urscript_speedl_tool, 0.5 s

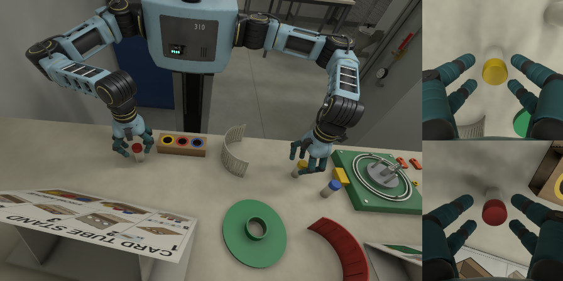R -198 502 392, 0 100 0, 95 0 31, 43, tips 18 -30 131, 19 29 131, -19 30 131, -19 -30 131. L 338 503 361, -1 100 0, 22 0 -98, 41, tips 18 29 131, 19 -28 131, -19 -29 131, -19 28 131. Base. Camera 574, 6 75 66, 100 -8 0

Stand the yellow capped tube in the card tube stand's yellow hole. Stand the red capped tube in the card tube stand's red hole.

speedl(in_tool([0.005, 0.005, 0.000, 0.00, 0.00, 0.00]), a=5) # right
rq_move(183) # right
set_thumb([0.000, 0.013, 0.000]) # right
set_index([0.000, -0.015, 0.000]) # right
set_middle([0.000, -0.013, 0.000]) # right
set_ring([0.000, 0.014, 0.000]) # right
speedl(in_tool([0.005, 0.005, -0.002, 0.00, 0.00, 0.00]), a=5) # left
rq_move(183) # left
set_thumb([0.000, -0.014, -0.001]) # left
set_index([0.000, 0.015, 0.000]) # left
set_middle([0.000, 0.013, -0.001]) # left
set_ring([0.000, -0.013, -0.001]) # left
set_base([0.000, 0.000, 0.000])
